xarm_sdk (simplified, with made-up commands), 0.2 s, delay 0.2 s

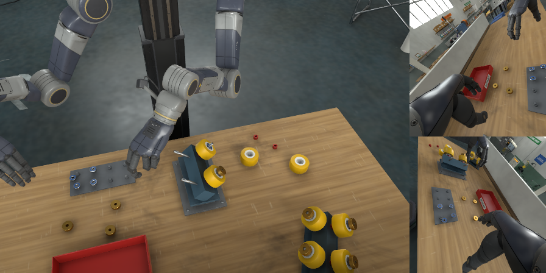R 389 -492 153, 0 0 -100, 71 70 0, 96, tips 15 -12 123, 21 106 124, 4 106 125, -13 107 122, -28 104 102. L 497 -149 185, 9 -13 -99, -63 76 -16, 47, tips 15 -16 124, 24 -78 126, 6 -78 125, -10 -40 66, -21 -39 60. Base. Camera 1010 -122 870, -63 16 -76, 25 97 0
right.set_servo_cartesian([388.9, -491.5, 153.1, 180.0, -0.3, 134.7])
right.set_gripper_position(850)
right.move_thumb(15.0, -12.0, 123.1)
right.move_index(21.1, 105.7, 124.2)
right.move_middle(4.0, 106.2, 125.3)
right.move_ring(-12.5, 106.7, 121.6)
right.move_little(-28.1, 104.4, 102.2)
left.set_servo_cartesian([496.7, -149.2, 184.5, -170.8, -0.8, -140.5])
left.set_gripper_position(416)
left.move_thumb(14.8, -15.9, 124.2)
left.move_index(23.9, -77.8, 125.6)
left.move_middle(6.4, -77.9, 125.2)
left.move_ring(-10.3, -39.8, 65.7)
left.move_little(-21.3, -39.1, 59.7)
base.move(0.0, 0.0, 0.0)

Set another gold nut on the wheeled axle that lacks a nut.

right.set_servo_cartesian([388.9, -491.7, 152.9, 179.9, -0.3, 134.7])
left.set_servo_cartesian([490.3, -222.8, 140.0, -178.5, -0.3, -127.2])
left.set_gripper_position(415)
left.move_thumb(14.9, -16.1, 124.2)
left.move_index(23.9, -78.1, 125.6)
left.move_middle(6.4, -78.0, 125.2)
left.move_little(-20.9, -39.2, 59.0)
base.move(0.1, -0.1, 0.0)
